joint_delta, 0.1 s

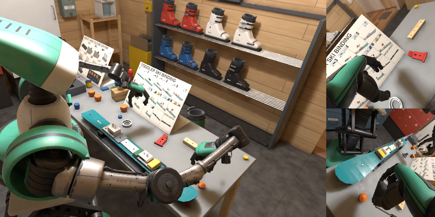R joints 75 21 -51 48 90 -110 -106, 553 -161 119, 2 1 -100, -67 75 0, 30, tips 15 16 124, 14 76 125, 6 45 63, -10 42 56, -22 42 51. L joints 92 91 -87 133 61 -62 49, 436 301 171, 1 1 -100, -100 1 -1, 60, tips 15 -9 124, 24 -84 125, 6 -84 126, -10 -40 66, -21 -39 60. Torso joints 256. Base. Camera 127 -669 817, 35 76 -55, 92 -39 5

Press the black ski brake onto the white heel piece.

R530513432505546468428485t502530493i504471491m500500500r500500501l500500500 L500500500500499500501501t500500500i500499500m500500500r500500500l500500500
